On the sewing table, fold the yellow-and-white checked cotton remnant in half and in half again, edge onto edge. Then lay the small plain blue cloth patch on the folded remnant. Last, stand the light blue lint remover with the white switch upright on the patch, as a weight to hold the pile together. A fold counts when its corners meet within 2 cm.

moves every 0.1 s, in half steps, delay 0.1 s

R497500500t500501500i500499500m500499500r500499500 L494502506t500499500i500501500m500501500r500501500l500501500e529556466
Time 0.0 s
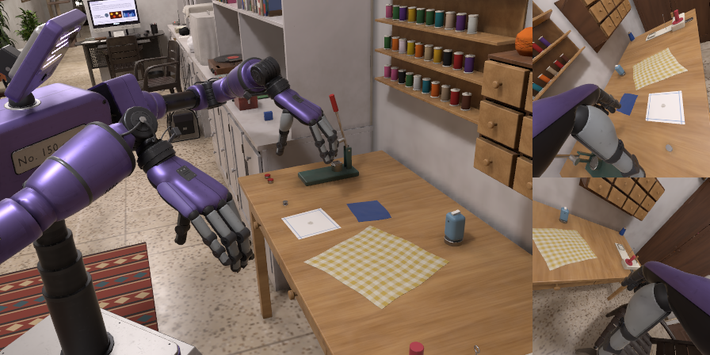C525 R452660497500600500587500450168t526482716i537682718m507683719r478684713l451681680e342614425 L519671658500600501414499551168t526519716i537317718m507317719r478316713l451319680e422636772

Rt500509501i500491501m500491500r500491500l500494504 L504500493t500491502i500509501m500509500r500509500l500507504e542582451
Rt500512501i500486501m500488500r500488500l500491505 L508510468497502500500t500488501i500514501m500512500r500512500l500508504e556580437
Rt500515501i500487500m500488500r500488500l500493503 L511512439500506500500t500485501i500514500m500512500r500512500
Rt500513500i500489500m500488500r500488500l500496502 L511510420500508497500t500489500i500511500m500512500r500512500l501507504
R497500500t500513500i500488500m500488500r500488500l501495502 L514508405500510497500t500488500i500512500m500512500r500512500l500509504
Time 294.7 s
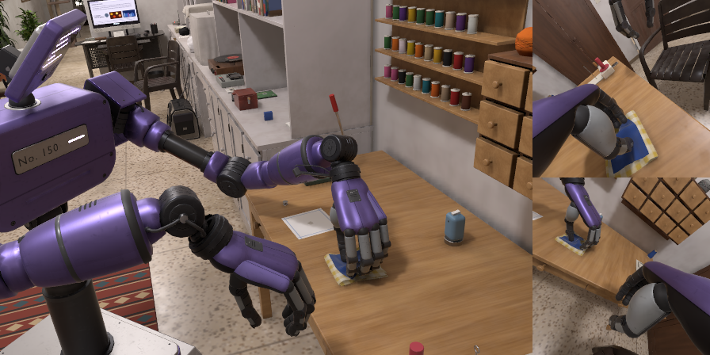C525 R487681454500600500600500509046t527546718i537618720m507618719r478619712l452622691e335618419 L543709538500600499480501598044t526453718i537383720m507383719r478382713l452378691e453679641

L499500493
L499500493
L499500493
L497498494
L497498497
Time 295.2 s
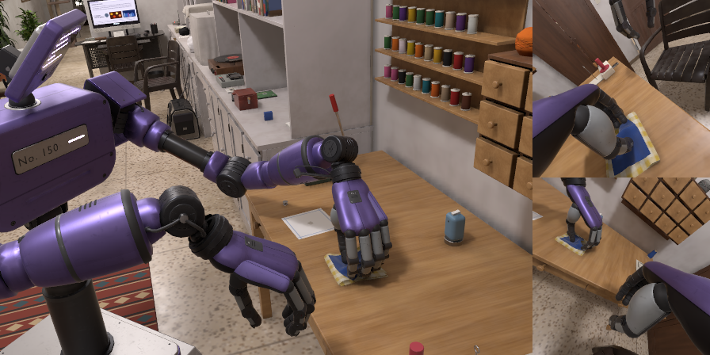C525 R487681454500600500600500509046t527546718i537618720m507618719r478619712l451622691e335618419 L543709536500600499480501598044t526453718i537383720m507383719r478382713l452378691e453678640

hold
hold
hold
L497474500
L499444501
L506416509500500497500
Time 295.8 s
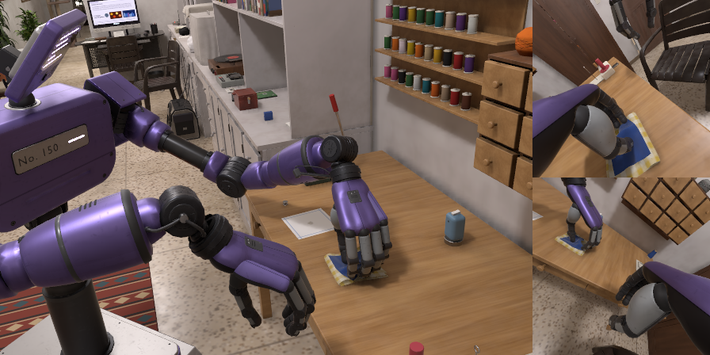C525 R487681454500600500600500509046t527546718i537618720m507618719r478619712l451622691e335618419 L543707536500600499480501598044t526453718i537383720m507383719r478382713l452379691e454678640

L514410520501498496500
L533430543502492493500
L551458564504488490500
L560478579506488489500
L561482577504488487500
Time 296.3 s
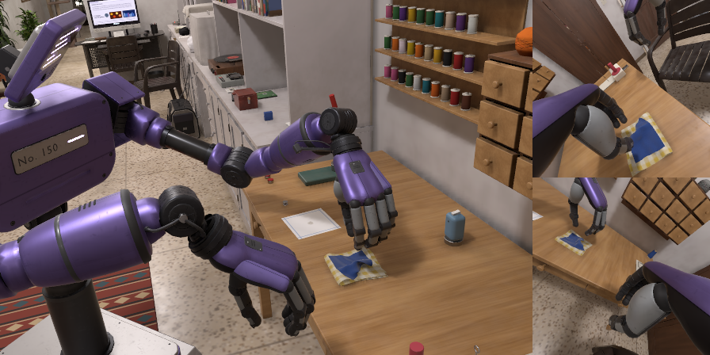C525 R487681454500600500600500509046t527546718i537618720m507618719r478619712l451622691e335618419 L551688544506600501475501597044t526453718i537383720m507383719r478382713l452379691e459669643

L553480569503490489500
L544482557504490490500
L533488543503492492500
L521494530503496494500
L510496516501498496500
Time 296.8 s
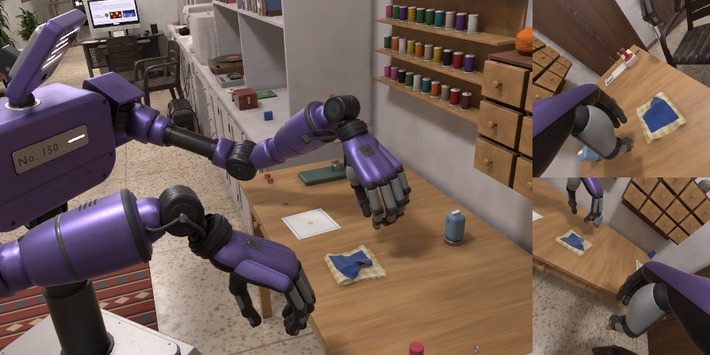C525 R487681454500600500600500509046t527546718i537618720m507618719r478619712l451622691e335618419 L565684561515599504466501594044t526453718i537383720m507383719r478382713l452379691e461667653

hold
hold
hold
L490510487501502501500
L483522474500504506500
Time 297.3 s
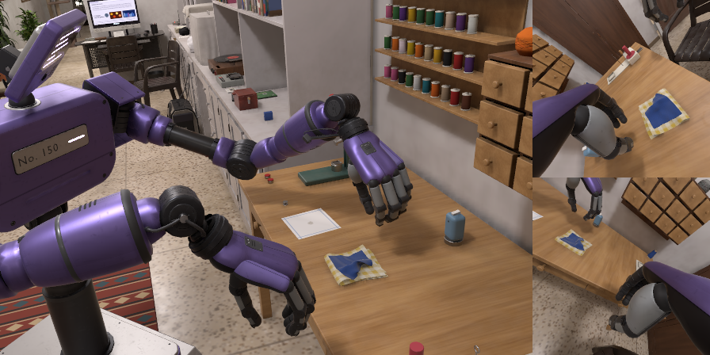C525 R487681454500600500600500509046t527546718i537618720m507618719r478619712l451622691e335618419 L567683563516599505465501594044t526453718i537383720m507383719r478382713l452379691e462667654

L477532459498508510500
L474538453497508511500
L472540452496508510500
L470540451494508511500
L472544454496508510500
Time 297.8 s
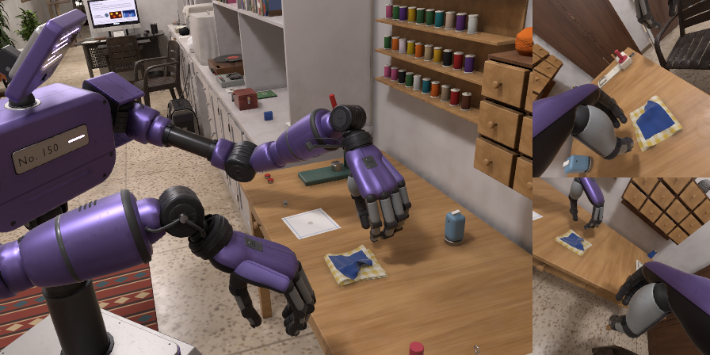C525 R487681454500600500600500509046t527546718i537618720m507618719r478619712l451622691e335618419 L561692553507600503472499596044t526453718i537383720m507383719r478382713l452379691e461667647

L475548460494506508500
L481550471496504504500
L487548487496502501500
L493538496
L496528501
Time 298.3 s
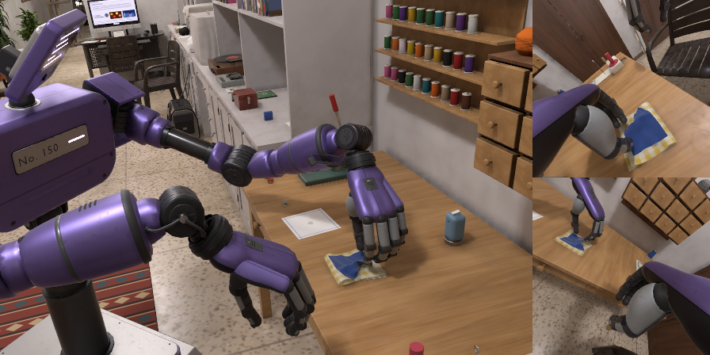C525 R487681454500600500600500509046t527546718i537618720m507618719r478619712l452622691e335618419 L556705544500600500477500597044t526453718i537383720m507383719r478382713l452379691e458668641

L499512501
hold
L497500500
hold
Lt500495500i500506500m500505500r500504500l500504500
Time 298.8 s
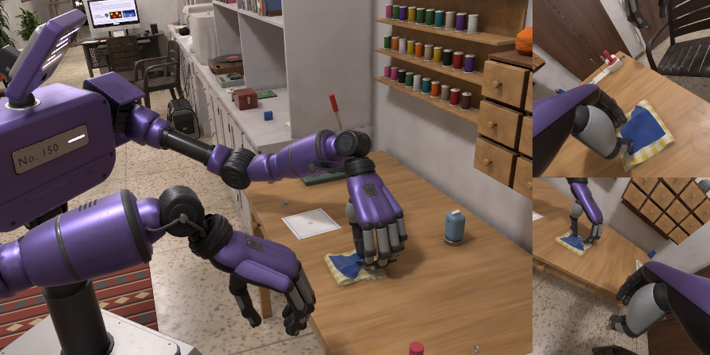C525 R487681454500600500600500509046t527546718i537618720m507618719r478619712l452622691e335618419 L556708543500600499477501597044t526453718i537383720m507383719r478382713l452379691e457671642

Lt500494500r500505500l500505500
L497498503t500494500i500507500m500506500r500505500l500505500
Lt500495500i500507500m500505500r500505500l500505500
Lt500495500i500507500m500505500r500505500l500506500
Lt500495500i500507500m500506500r500505500l500506500
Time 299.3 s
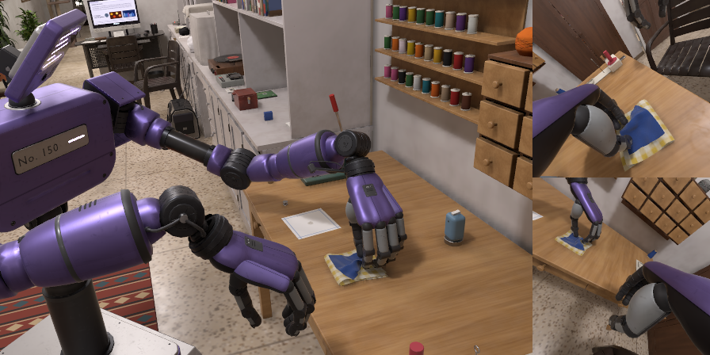C525 R487681454500600500600500509046t527546718i537618720m507618719r478619712l451622691e335618419 L556709544500600499477501597029t527446718i537392720m507390719r478388713l452385691e457671642

Lt500495500i500507500m500506500r500505500l500506500
Lt499495500i500507500m500506500r500505500l500506500
Lt499495500i500507500m500506500r500505500l500506500
Lt500495500i500507500m500506500r500505500l500506500
Lt500495500i500508499m500506500r500505500l500506500
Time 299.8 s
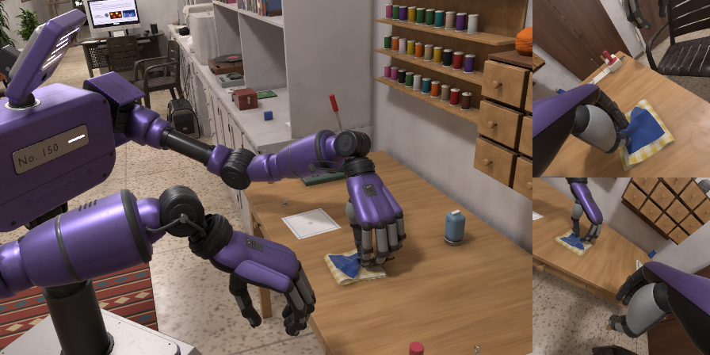C525 R487681454500600500600500509046t527546718i537618720m507618719r478619712l451622691e335618419 L556709544500600499477501597011t526438718i537403720m507399720r478396713l452395691e457671642

Lt500494500i500509499m500506500r500505500l500506500
Lt500494500m500506500r500505500l500506500
Lt500494499m500506499r500505500l500506500
Lt500492499m500506499r500505500l500506500
Lt501492497i499505498m500501499r500508500
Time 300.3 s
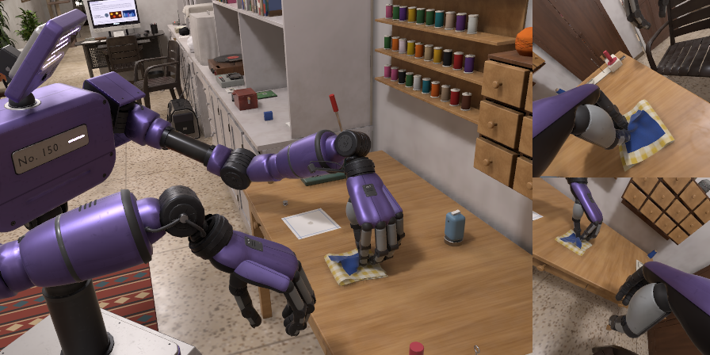C525 R487681454500600500600500509046t527546718i537618720m507618719r478619712l452622691e335618419 L556709544500600499477501597000t526434719i537410721m507409720r478404713l452404691e457671642

Lt502482494i499511496m500503498
Lt503472490i498517494m501506497
Lt503469489i498518493
hold
L496498501
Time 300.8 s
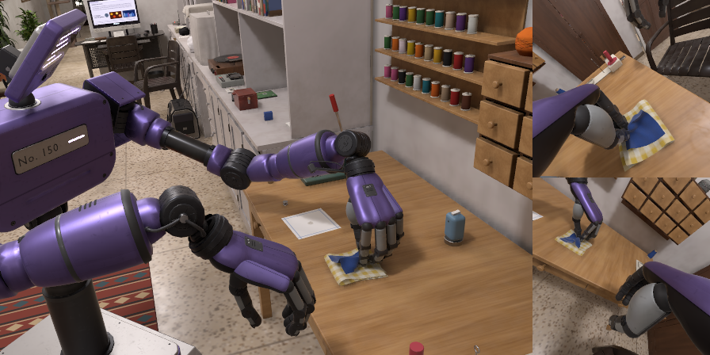C525 R487681454500600500600500509046t527546718i537618720m507618719r478619712l452622691e335618419 L556709544500600499477501597000t525431718i537409721m507411718r478412713l452408691e457671642

Lm500506497
L497500503
L497500503
hold
L496498501
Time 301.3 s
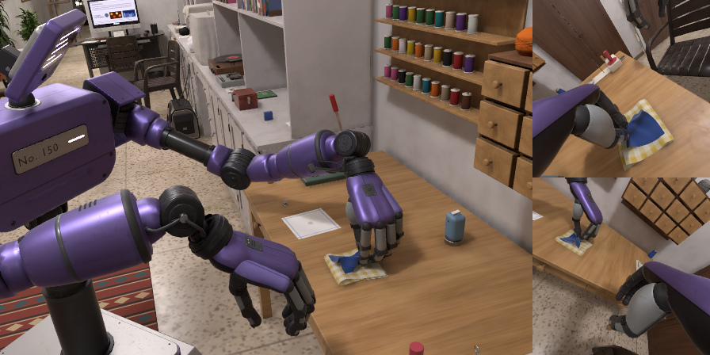C525 R487681454500600500600500509046t527546718i537618720m507618719r478619712l452622691e335618419 L556709544500600499477501597000t525430718i537408721m507411719r478412713l452408691e457672642

L496498501
L497498503
L497500503
L497500503
hold
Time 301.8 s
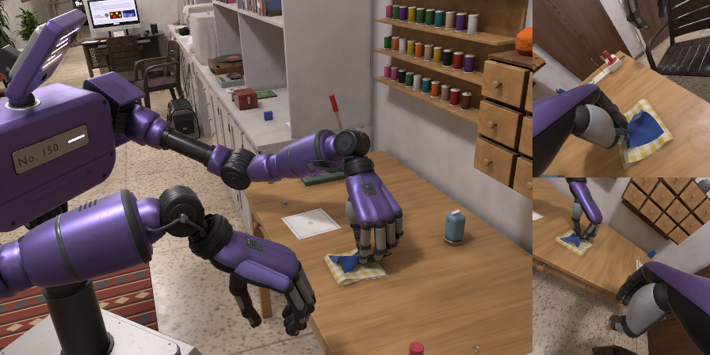C525 R487681454500600500600500509046t527546718i537618720m507618719r478619712l452622691e335618419 L555708545500600499477501597000t525430718i537408721m507411719r478412713l452408691e457672643

L496498501
L496498501
L497498503
L497500503
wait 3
L496488504496500499500
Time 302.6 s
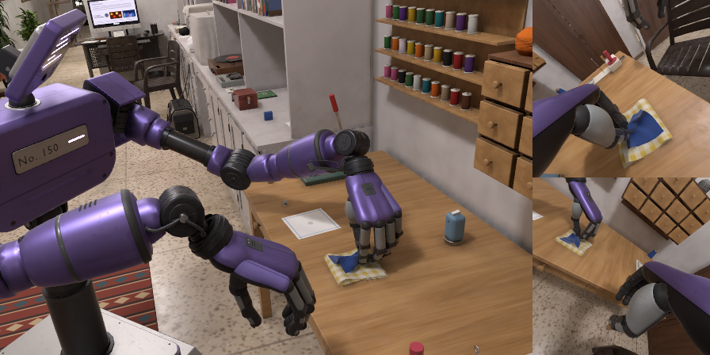C525 R487681454500600500600500509046t527546718i537618720m507618719r478619712l451622691e335618419 L555708545500600499477501597000t525430718i537408721m507411719r478412713l452408691e457672643

L496476507489500497500
L496468510486500497500
L496470510484500498500
L497476508487500498500
L497484506492500500500
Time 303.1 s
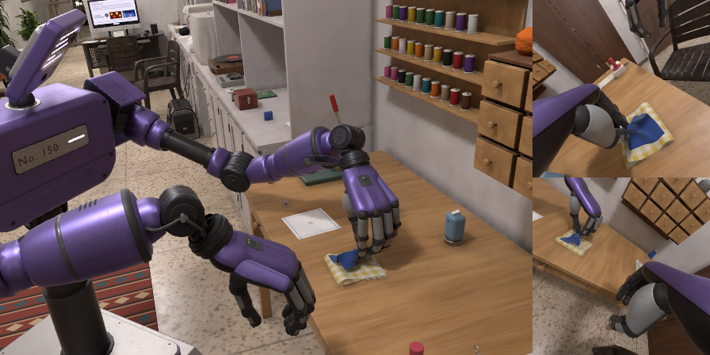C525 R487681454500600500600500509046t527546718i537618720m507618719r478619712l452622691e335618419 L555702546503599490477511597000t525430718i537408721m507411718r478412713l452408691e456677648

hold
L497496500
hold
hold
hold
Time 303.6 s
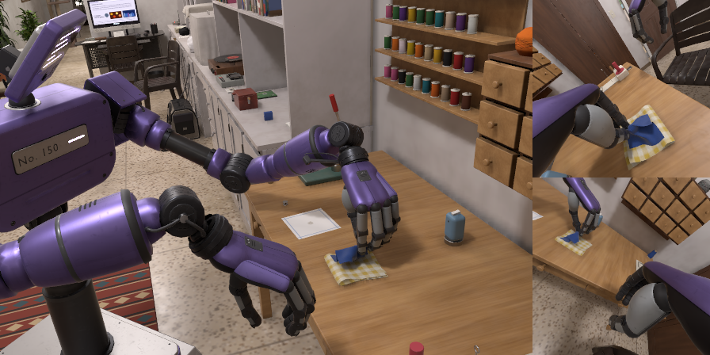C525 R487681454500600500600500509046t527546718i537618720m507618719r478619712l451622691e335618419 L555700547503599486477514596000t525430718i537408721m507411718r478412713l452408691e456678649

hold
hold
hold
hold
hold
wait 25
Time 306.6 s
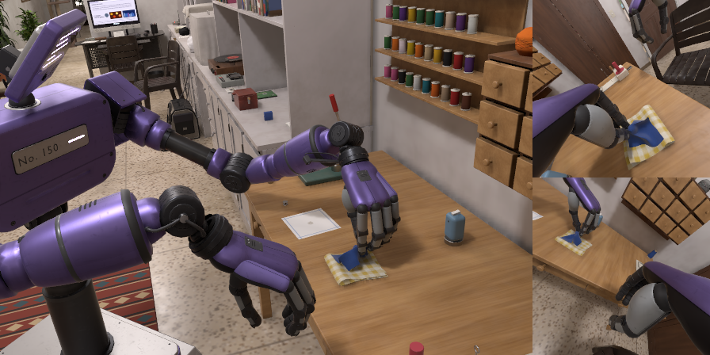C525 R487681454500600500600500509046t527546718i537618720m507618719r478619712l452622691e335618419 L555700547503599486477514596000t525430718i537408721m507411718r478412713l452408691e456678649

hold
hold
hold
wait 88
L502500490497500500500
L505500479496500499500
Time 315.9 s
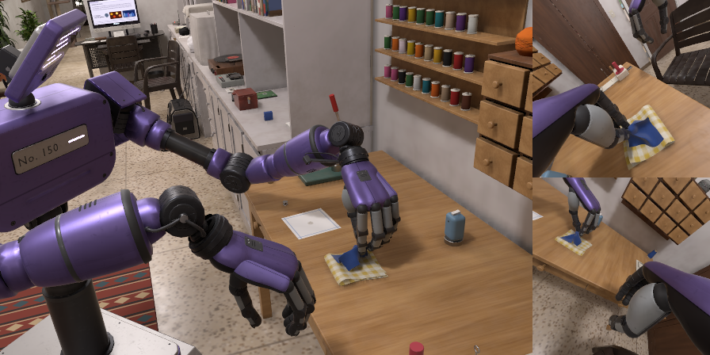C525 R487681454500600500600500509046t527546718i537618720m507618719r478619712l451622691e335618419 L555700547503599486477514596000t525430718i537408721m507412718r478412713l452408691e456678649

L508500470496500499500
L509498466494500497500
L509498469493500496500
L506500472493498496500
L505498479
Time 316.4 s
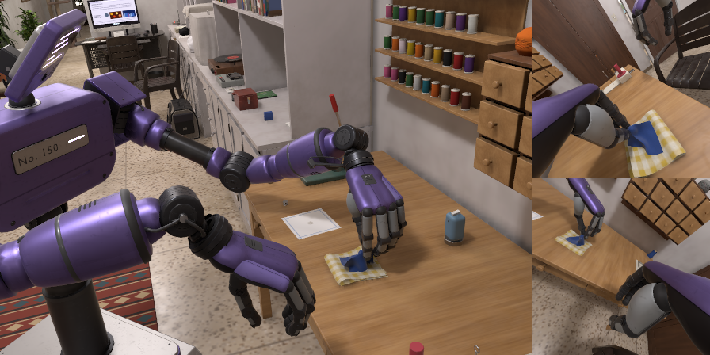C525 R487681454500600500600500509046t527546718i537618720m507618719r478619712l451622691e335618419 L558700539503598482478518596000t525430718i537408721m507412718r478412713l452408691e456675644

L500498486497498497500
L499498493
hold
hold
hold
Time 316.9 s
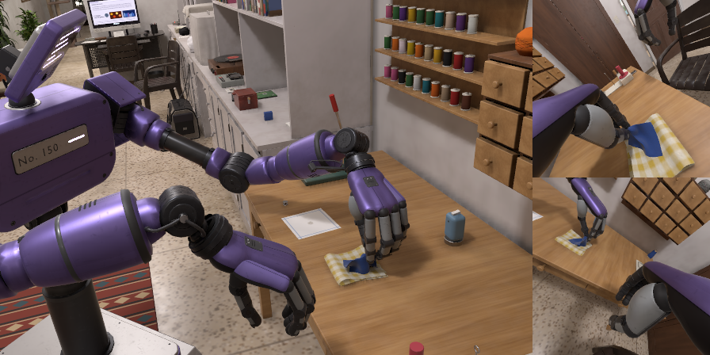C525 R487681454500600500600500509046t527546718i537618720m507618719r478619712l452622691e335618419 L559700535505598480477521595000t525430718i537408721m507412718r478412713l452408691e456675642

L499498501497500500500
hold
hold
hold
hold
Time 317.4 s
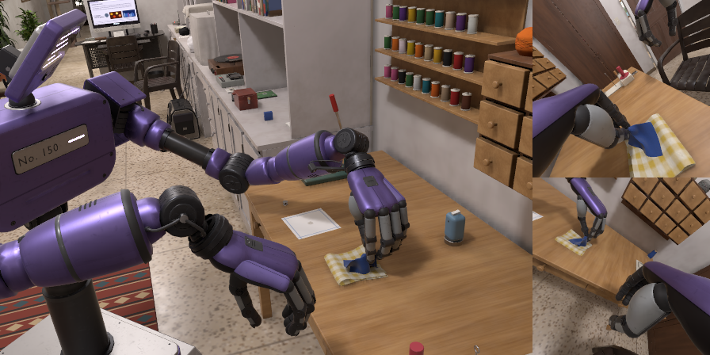C525 R487681454500600500600500509046t527546718i537618720m507618719r478619712l452622691e335618419 L559700535505598479477522595000t525430718i537408721m507412718r478412713l452408691e455676643

hold
hold
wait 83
L494482500
L490462501
L490442501
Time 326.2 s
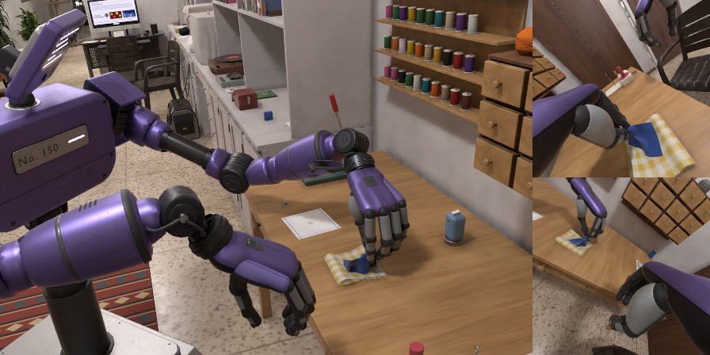C525 R487681454500600500600500509046t527546718i537618720m507618719r478619712l451622691e335618419 L559699535505598479477522595000t525430718i537408721m507412718r478412713l452408691e456675643

L489434503
L483432500
L476436498
L465440495501502501500
L456446495
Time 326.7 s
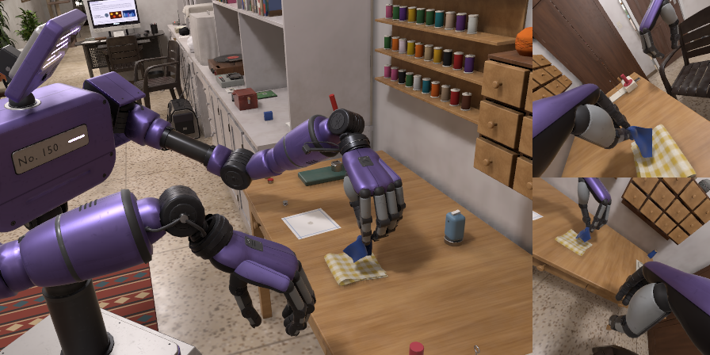C525 R487681454500600500600500509046t527546718i537618720m507618719r478619712l452622691e335618419 L555683536505598479477522595000t525430718i537408721m507412718r478412713l452408691e457671643

L455456494
L459468492
L469478494
L476484495
hold
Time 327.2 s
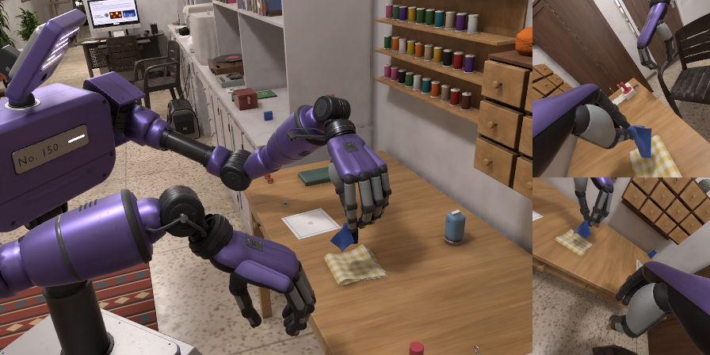C525 R487681454500600500600500509046t527546718i537618720m507618719r478619712l452622691e335618419 L545672534506598479477522595000t525430718i537408721m507412718r478412713l452408691e457673642

hold
hold
hold
hold
hold
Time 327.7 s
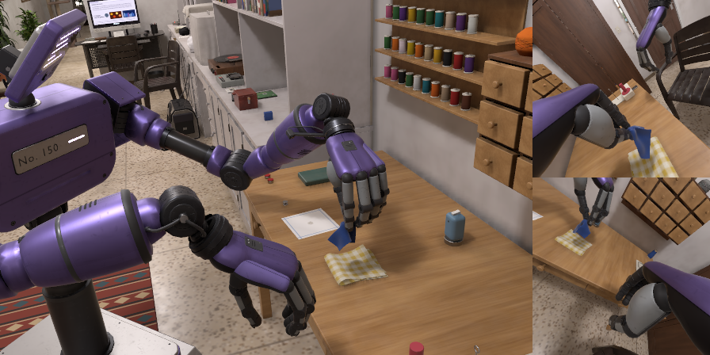C525 R487681454500600500600500509046t527546718i537618720m507618719r478619712l452622691e335618419 L544671534505598479478521595000t525430718i537408721m507412718r478412713l452408691e457672642

L497498500
hold
hold
hold
hold
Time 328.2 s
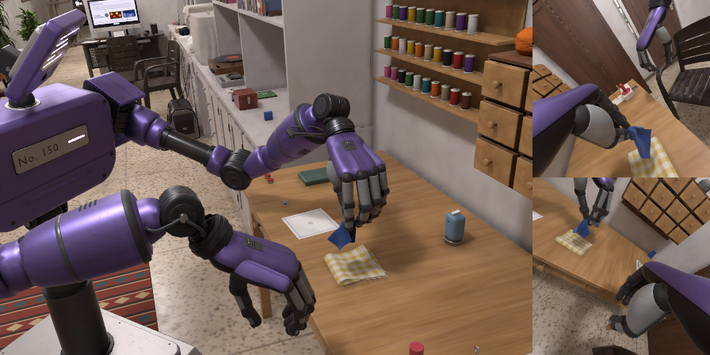C525 R487681454500600500600500509046t527546718i537618720m507618719r478619712l451622691e335618419 L544671534505598479478521595000t525430718i537408721m507412718r478412713l452408691e457672642

hold
hold
hold
hold
hold
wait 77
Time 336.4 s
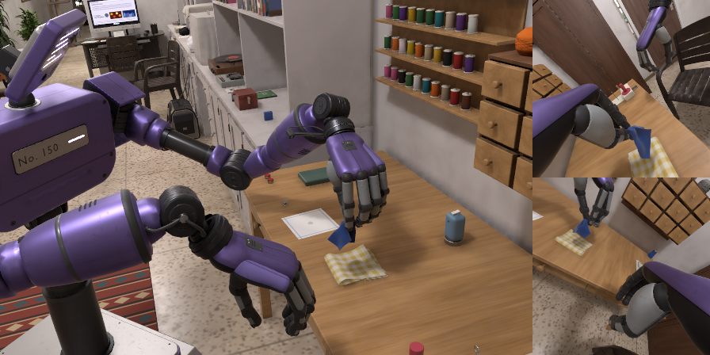C525 R487681454500600500600500509046t527546718i537618720m507618719r478619712l451622691e335618419 L544671534505598479478521595000t525430718i537408721m507411718r478412713l452408691e457672642

hold
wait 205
L499500501503498492500e497496486
L497502503506498483500
L497504503509498478500
L500508506510498473500
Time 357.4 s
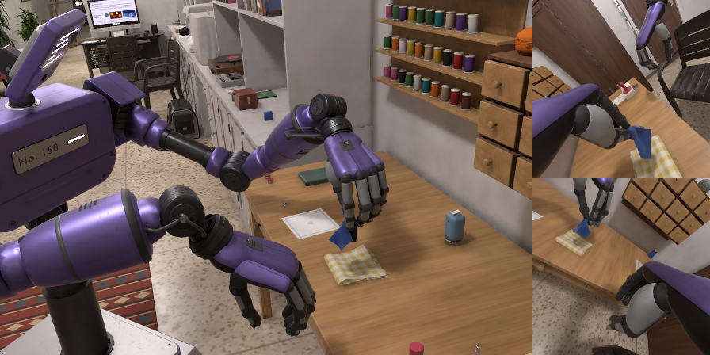C525 R487681454500600500600500509046t527546718i537618720m507618719r478619712l452622691e335618419 L544671534510598481478521595000t525430718i537408721m507411718r478412713l452408691e456674642

L501510507512498472500
L500510506510498470500
L501510504509498472500
L501510504510498473500
L503510506512498472500
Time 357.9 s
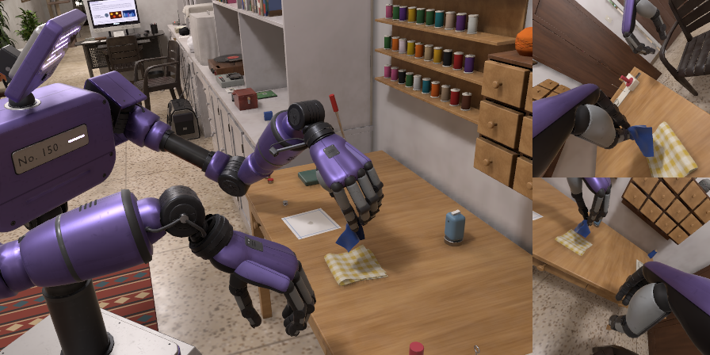C525 R487681454500600500600500509046t527546718i537618720m507618719r478619712l452622691e335618419 L547673537537592491480518596000t525430718i537408721m507411718r478412713l452408691e453681648

L500510506512498472500
L500512506510498473500
L503512506510500473500
L504514507512500472500
L503512506512498472500
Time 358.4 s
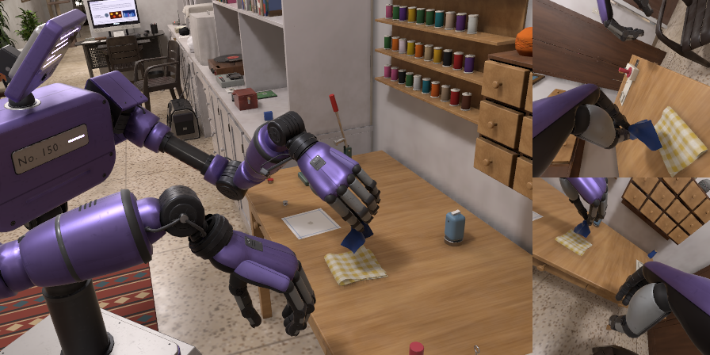C525 R487681454500600500600500509046t527546718i537618720m507618719r478619712l451622691e335618419 L550675539560580501481513597000t525430718i537408721m507411718r478412713l452408691e451688654

L501512504510498470500
L503512506510498470500
L503514506510498476500
L501510504509500480500
L500506503507500485500
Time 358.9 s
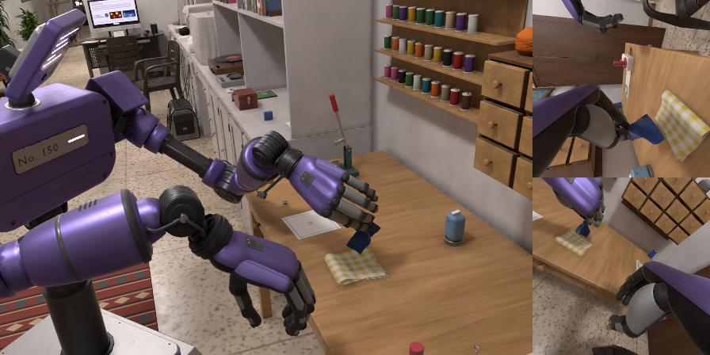C525 R487681454500600500600500509046t527546718i537618720m507618719r478619712l451622691e335618419 L553677541579561510481509598000t525430718i537408721m507411718r478412713l452408691e447695659

L499506501503500489500
L499502501502500493500
hold
hold
L497500500
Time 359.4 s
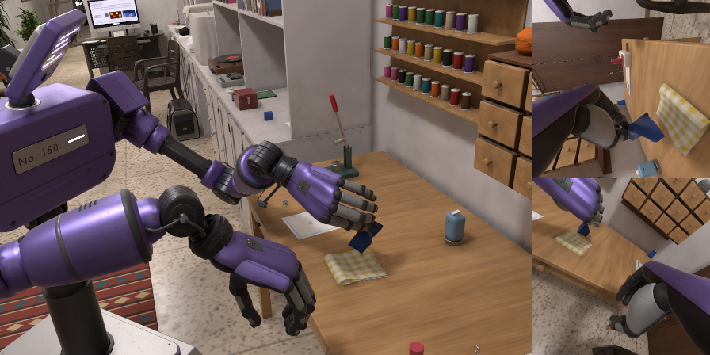C525 R487681454500600500600500509046t527546718i537618720m507618719r478619712l452622691e335618419 L554677542584552512481508598000t525430718i537408721m507411718r478412713l452408691e445697661

hold
hold
hold
hold
hold
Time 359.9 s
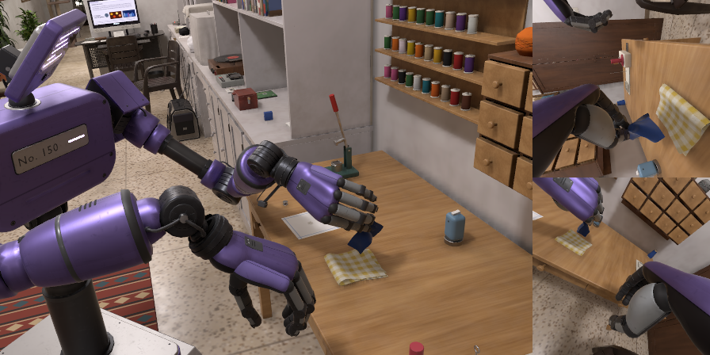C525 R487681454500600500600500509046t527546718i537618720m507618719r478619712l451622691e335618419 L554678542584553512481508598000t525430718i537408721m507411718r478412713l452408691e445697661

hold
hold
hold
hold
hold
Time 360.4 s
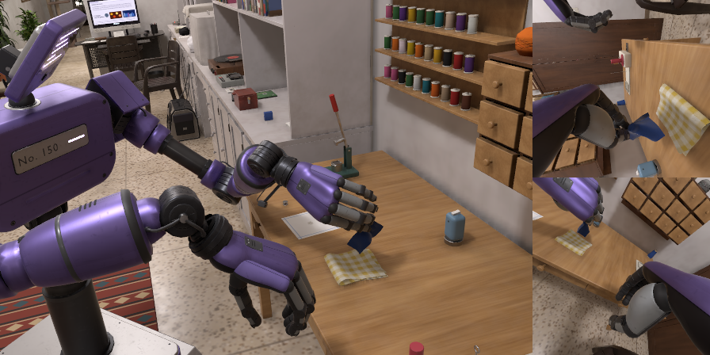C525 R487681454500600500600500509046t527546718i537618720m507618719r478619712l451622691e335618419 L553678542584553512481508598000t525430718i537408721m507411718r478412713l452408691e445697661

hold
hold
hold
hold
hold
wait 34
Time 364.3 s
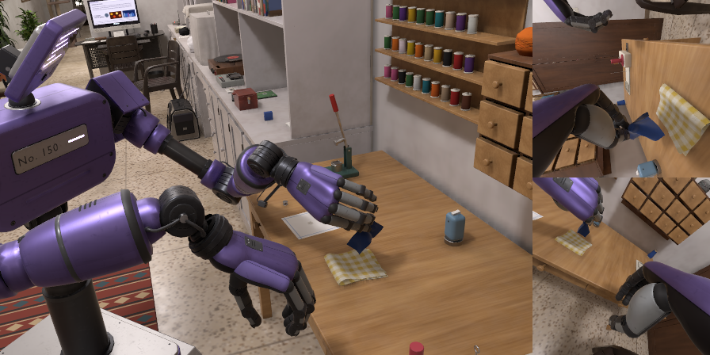C525 R487681454500600500600500509046t527546718i537618720m507618719r478619712l452622691e335618419 L553678542584553512481508598000t525430718i537408721m507411718r478412713l452408691e445697661

hold
hold
hold
hold
hold
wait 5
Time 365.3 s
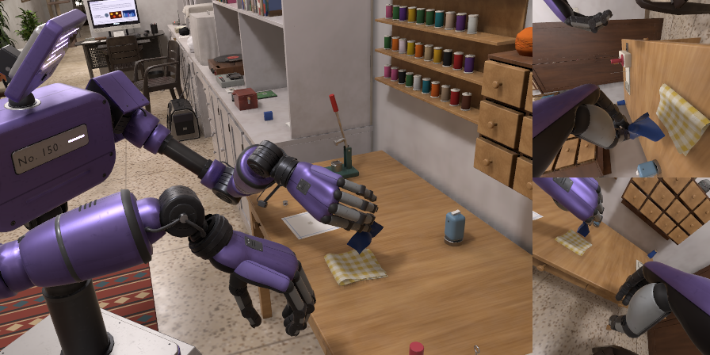C525 R487681454500600500600500509046t527546718i537618720m507618719r478619712l451622691e335618419 L553678542584553512481508598000t525430718i537408721m507411718r478412713l452408691e445697661

hold
hold
hold
hold
hold
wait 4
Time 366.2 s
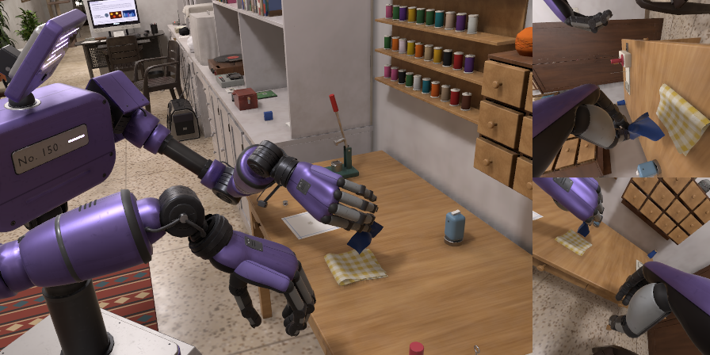C525 R487681454500600500600500509046t527546718i537618720m507618719r478619712l451622691e335618419 L553678542584553512481508598000t525430718i537408721m507411718r478412713l452408691e445697661

hold
hold
hold
hold
hold
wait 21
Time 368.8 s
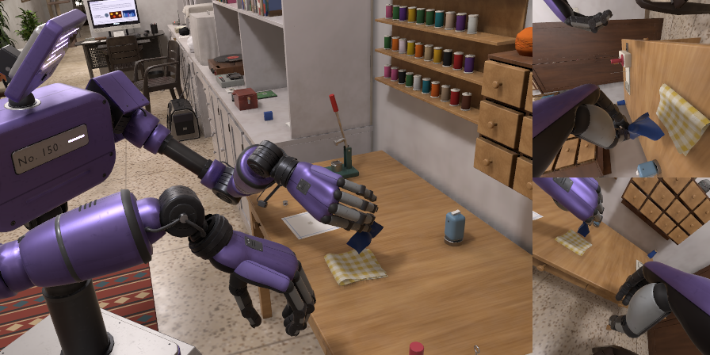C525 R487681454500600500600500509046t527546718i537618720m507618719r478619712l451622691e335618419 L553678542584553512481508598000t525430718i537408721m507411718r478412713l452408691e445697661

hold
hold
hold
hold
hold
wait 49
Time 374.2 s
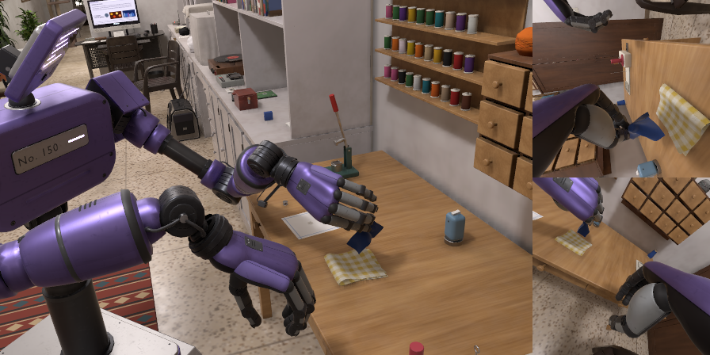C525 R487681454500600500600500509046t527546718i537618720m507618719r478619712l451622691e335618419 L553678542584553512481508598000t525430718i537408721m507411718r478412713l452408691e445697661

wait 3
L503502492500502500500
L509504483501504501500
L513508476500506503500
L516508471499508501500
L517508469497510500500
L513510470499510501500
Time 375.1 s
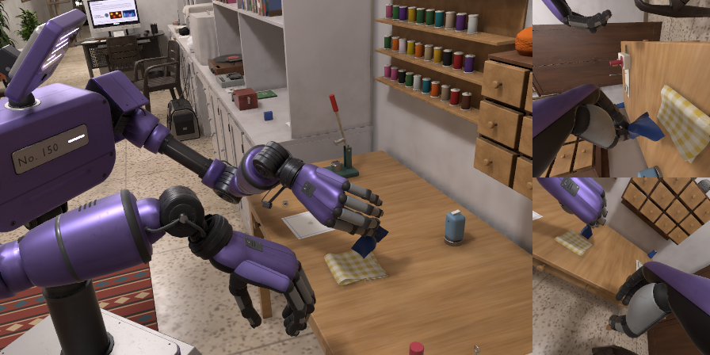C525 R487681454500600500600500509046t527546718i537618720m507618719r478619712l451622691e335618419 L557679537584554509485507599000t525430718i537408721m507411718r478412713l452408691e447695659

L506518477499510501500
L496526484497512500500
L486530497497510500500
L479530510499506501500
L474528514499506501500
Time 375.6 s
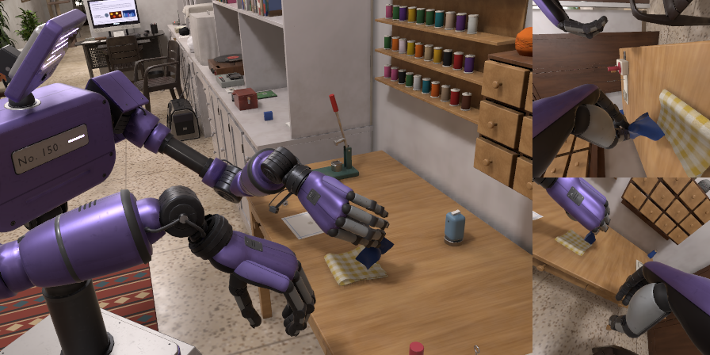C525 R487681454500600500600500509046t527546718i537618720m507618719r478619712l452622691e335618419 L558685531583555503492507599000t525430718i537408721m507411718r478412713l452408691e447694659

L471528517499504501500
L471524519500502503500
L471522519
L474518517500500503500
L477518514
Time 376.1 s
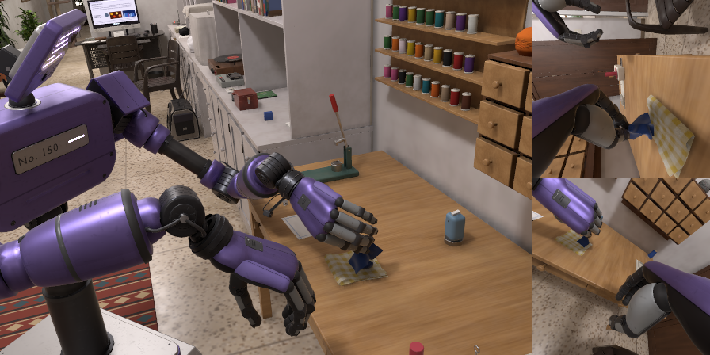C525 R487681454500600500600500509046t527546718i537618720m507618719r478619712l452622691e335618419 L551691535583556499496508600000t525430718i537408721m507411718r478412713l452408691e444700667

L483514511501500501500
L487510507503500503500
hold
L496500501
hold
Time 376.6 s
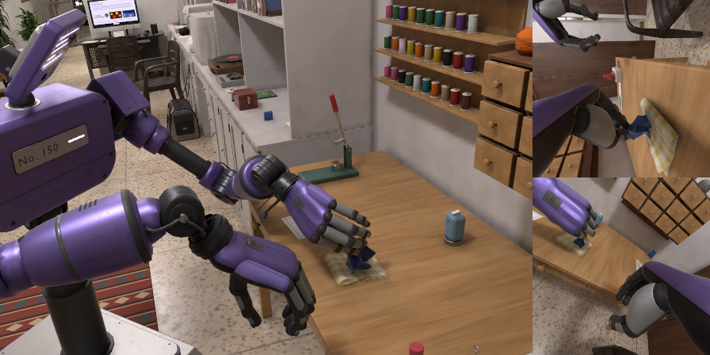C525 R487681454500600500600500509046t527546718i537618720m507618719r478619712l452622691e335618419 L547694537582557498497508600000t525430718i537408721m507411718r478412713l452408691e442702671

hold
hold
hold
hold
hold
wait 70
